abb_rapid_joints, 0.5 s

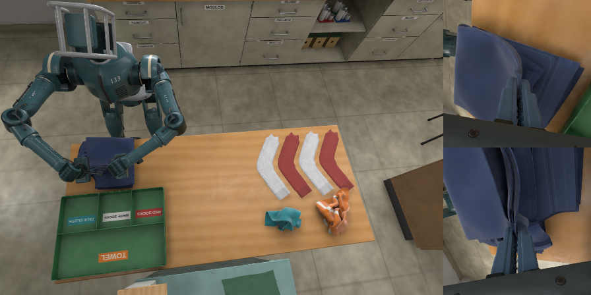R joints 104 14 -111 69 -55 95 134, 470 -79 150, -38 -4 -92, 92 8 -39, 4. L joints 96 24 -98 79 -60 91 -30, 454 75 148, -38 -16 -91, 92 8 -39, 4. Torso joints 354. Base. Camera 850 442 1323, -38 9 -92, 4 100 8
T_ROB_R: MoveAbsJ [103.8,14.3,-111.3,69.3,-54.9,94.9,134.5], vmax, fine, tool0;
T_ROB_R: g_MoveTo 4.2;
T_ROB_L: MoveAbsJ [96.4,24.1,-98.3,78.7,-59.8,91.4,-30.4], vmax, fine, tool0;
T_ROB_L: g_MoveTo 3.7;
Set_torso [353.5];
Set_base [0.0,0.0,0.0];

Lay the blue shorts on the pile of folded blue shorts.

T_ROB_R: MoveAbsJ [94.4,4.4,-113.1,46.2,-54.7,102.2,123.0], vmax, fine, tool0;
T_ROB_R: g_MoveTo 0.0;
T_ROB_L: MoveAbsJ [89.5,17.6,-99.3,61.3,-58.3,95.9,-40.0], vmax, fine, tool0;
T_ROB_L: g_MoveTo 5.3;
Set_base [0.1,0.0,0.0];
